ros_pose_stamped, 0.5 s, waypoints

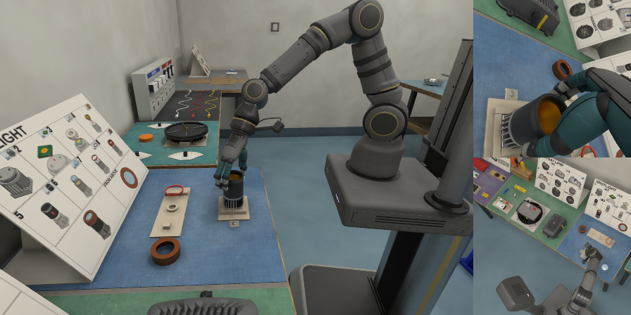R 456 187 915, 0 -2 -100, 50 87 -1, 64, tips 13 1 105, 17 78 105, 4 78 105. Base. Camera 377 730 1256, 12 -88 -45, -99 -13 0
pose: {position: {x: 0.4564, y: 0.1869, z: 0.9147}, orientation: {x: 0.257, y: 0.966, z: -0.009, w: 0.003}}
gripper: {position: 0.0641}
thumb: {thumb_x: 0.0126, thumb_y: 0.0010, thumb_z: 0.1046}
index: {index_x: 0.0175, index_y: 0.0778, index_z: 0.1053}
middle: {middle_x: 0.0036, middle_y: 0.0776, middle_z: 0.1051}
base: {forward: 0.0000, left: 0.0000, turn_left: 0.000}

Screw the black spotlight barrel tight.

pose: {position: {x: 0.4574, y: 0.1849, z: 0.9158}, orientation: {x: -0.334, y: 0.942, z: -0.002, w: 0.002}}
gripper: {position: 0.0640}
thumb: {thumb_x: 0.0126, thumb_y: 0.0013, thumb_z: 0.1046}
index: {index_x: 0.0175, index_y: 0.0774, index_z: 0.1052}
middle: {middle_x: 0.0036, middle_y: 0.0772, middle_z: 0.1051}
base: {forward: -0.0001, left: 0.0000, turn_left: 0.000}
